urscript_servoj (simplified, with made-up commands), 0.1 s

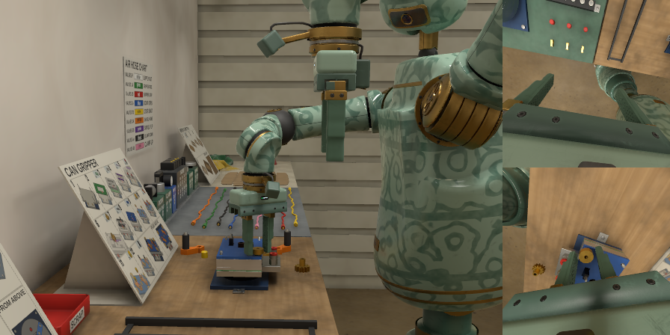R joints 87 5 -94 95 -132 104 113, 397 46 89, 1 0 -100, 82 58 1, 33. L joints 28 142 -20 127 160 -85 35, 275 414 325, 0 0 -100, 0 -100 0, 110. Torso joints 352. Base. Camera 324 1140 384, 8 -99 -12, -100 -8 0
right: servoj([1.5218, 0.0941, -1.6371, 1.6622, -2.3111, 1.8134, 1.9640])
right: rq_move(178)
left: servoj([0.4916, 2.4765, -0.3406, 2.2230, 2.7927, -1.4797, 0.6048])
left: rq_move(0)
set_torso([0.352])
set_base([0.000, 0.000, 0.0000])

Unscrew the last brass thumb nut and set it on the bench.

right: servoj([1.5110, 0.0935, -1.6268, 1.6588, -2.3272, 1.8277, 2.0493])
left: servoj([0.4905, 2.4759, -0.3404, 2.2230, 2.7923, -1.4791, 0.6052])
